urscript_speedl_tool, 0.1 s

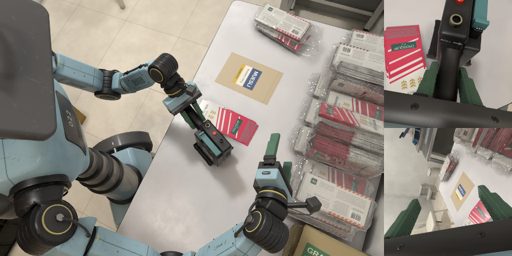R 150 717 192, 31 37 87, 38 80 -47, 95. L -73 888 351, 41 74 -53, -79 0 -61, 32. Camera 999, -9 93 35, 99 10 0

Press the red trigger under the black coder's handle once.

speedl(in_tool([0.011, 0.000, -0.008, 0.00, 0.00, 0.00]), a=5) # right
rq_move(35) # right
speedl(in_tool([0.059, 0.199, 0.081, -0.22, -0.03, 0.33]), a=5) # left
rq_move(254) # left
